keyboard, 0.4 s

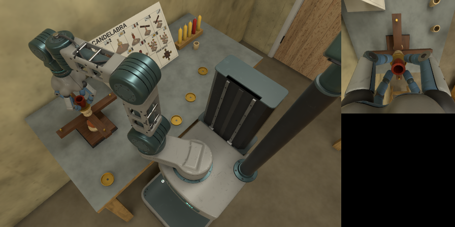R -332 701 481, 0 100 0, -4 0 -100, 46, tips 0 -33 157, 33 0 158, 0 32 157, -32 0 158. Base. Camera 938, 1 86 52, 100 -1 0

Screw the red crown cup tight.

> q48 x10 thumb 0 5 1 index -6 0 0 middle 0 -5 1 ring 5 0 0
